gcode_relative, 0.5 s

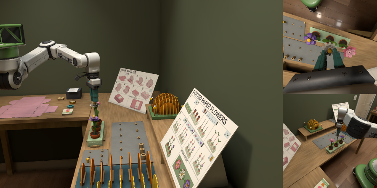R 616 -308 1007, 0 0 -100, 61 79 0, 24. Base. Camera -579 -1016 1445, 90 32 -29, 33 -94 -1

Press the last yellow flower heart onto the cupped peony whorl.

G91 G1 X-72.7 Y-26.6 Z14.3 A-0.2 B0.0 C7.3 S26.9
